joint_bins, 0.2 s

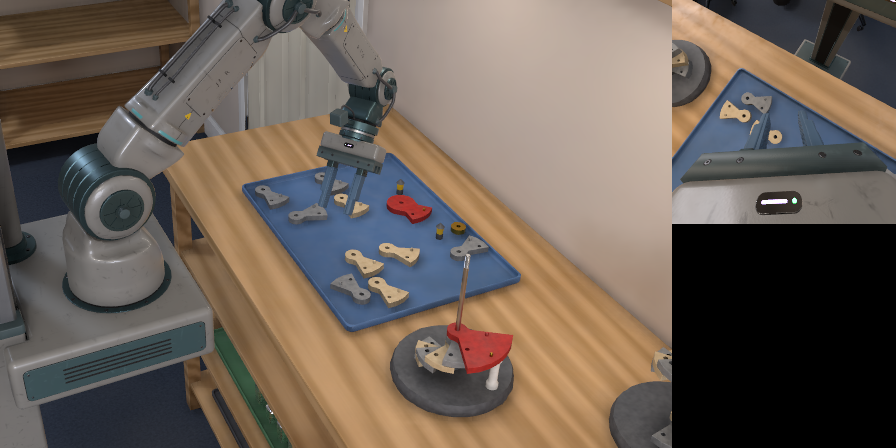R joints -6 44 14 97 -20 76 -6, 478 69 132, -46 -34 -82, -59 81 0, 40. Torso joints 555. Base. Camera -186 -1152 1024, 40 73 -56, 89 -46 3

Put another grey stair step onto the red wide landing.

123 136 130 118 146 132 152 92 128 128 128 128
